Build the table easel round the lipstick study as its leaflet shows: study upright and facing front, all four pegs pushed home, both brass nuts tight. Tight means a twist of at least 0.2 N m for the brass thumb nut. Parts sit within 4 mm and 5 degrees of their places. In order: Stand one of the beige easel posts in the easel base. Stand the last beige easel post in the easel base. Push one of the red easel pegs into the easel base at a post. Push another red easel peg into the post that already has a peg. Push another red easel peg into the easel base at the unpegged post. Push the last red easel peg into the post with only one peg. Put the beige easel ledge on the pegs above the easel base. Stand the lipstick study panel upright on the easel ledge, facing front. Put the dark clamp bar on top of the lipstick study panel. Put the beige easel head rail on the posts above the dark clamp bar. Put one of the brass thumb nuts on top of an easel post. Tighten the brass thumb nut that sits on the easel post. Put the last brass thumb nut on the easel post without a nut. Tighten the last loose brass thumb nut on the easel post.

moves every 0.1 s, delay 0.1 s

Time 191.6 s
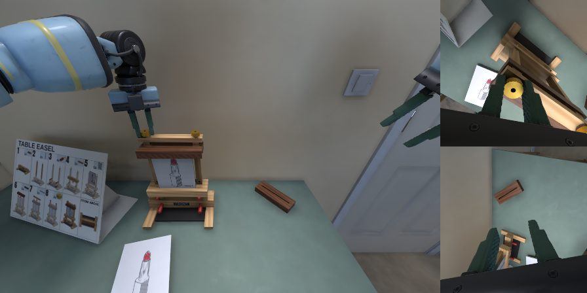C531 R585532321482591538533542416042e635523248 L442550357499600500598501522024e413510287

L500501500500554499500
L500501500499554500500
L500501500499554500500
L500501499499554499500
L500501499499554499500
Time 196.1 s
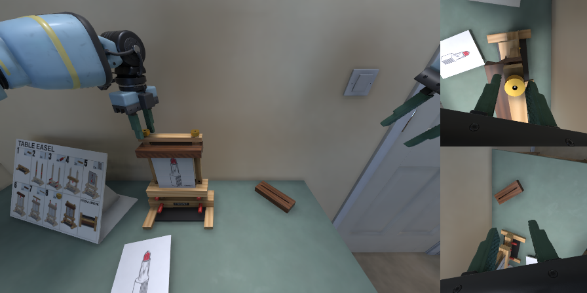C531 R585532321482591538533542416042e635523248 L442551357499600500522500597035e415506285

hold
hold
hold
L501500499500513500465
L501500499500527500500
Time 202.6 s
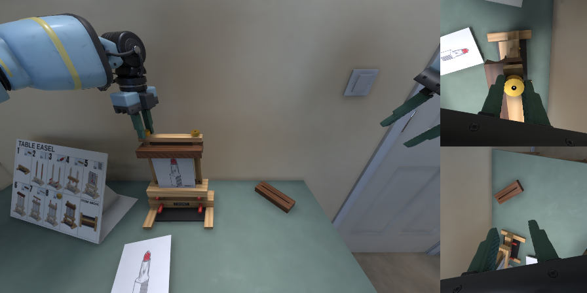C531 R585532321482591538533542416042e635523248 L443551357500600500548500588024e415507286

L500501500500554500500
L500501500500554500500
L500501501500554500500
L500501501500555499500
L500501501500554499500
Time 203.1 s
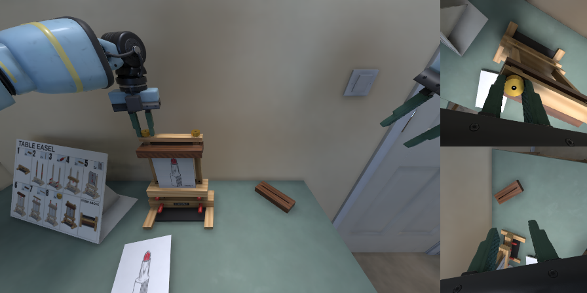C531 R585532321482591538533542416042e635523248 L442551357499600500600501504024e413511287

L500501500500554499500
L500501500500554499500e497502500
L501501500500554499500
L501501500500554500500
L501501500499554500500
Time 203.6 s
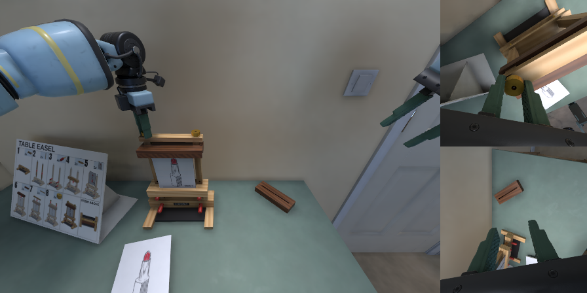C531 R585532321482591538533542416042e635523248 L442551357499600500563501422024e412512287

L501501500499554500500
L502501500499554500500
L502501500499554499500
L502502499499555499500e500501501
L502502499499554500500
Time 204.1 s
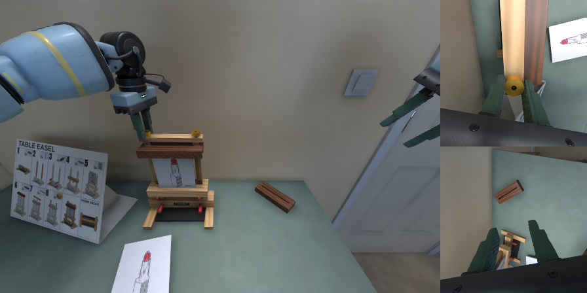C531 R585532321482591538533542416042e635523248 L442551357499600500456500410024e412514288

L502501499499554500500
L502501500499553500500
L502501499499544500500
L501501499499533500500
L501501499499518499500
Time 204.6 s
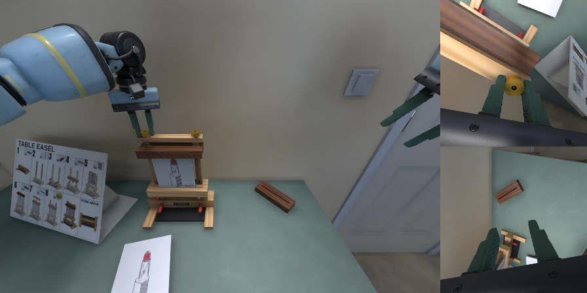C531 R585532321482591538533542416042e635523248 L442551357499600500402499481024e412516289

hold
hold
L501501499500487500514
L501500499500472500511
L500500500500459499500
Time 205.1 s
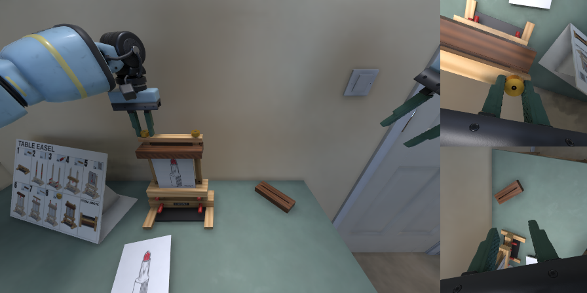C531 R585532321482591538533542416042e635523248 L443551356499600500403499478036e412516289

L500500501500450499500
L500500500500446500500e501494498
L500500499500445500500
L500500500500445500500
L500500501500444500500
